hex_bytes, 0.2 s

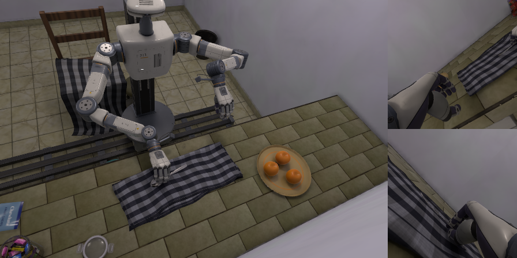R 5 1020 414, 17 76 -63, 42 -63 -65, 0, tips 14 38 123, 21 49 125, 4 50 124, -13 49 121, -28 52 109. L 248 893 722, 10 97 -24, -38 26 89, 30, tips 15 -24 124, 21 -70 125, 4 -70 126, -13 -70 122, -27 -72 109. Camera 1044, 11 82 57, 99 -13 0

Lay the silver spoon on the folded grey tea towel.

7FB80C7E9800800800B4280875480F8078C88068018CA8117FA8C38058008C2806800800800800800800AE3800800800800800800800800800800800800800800800
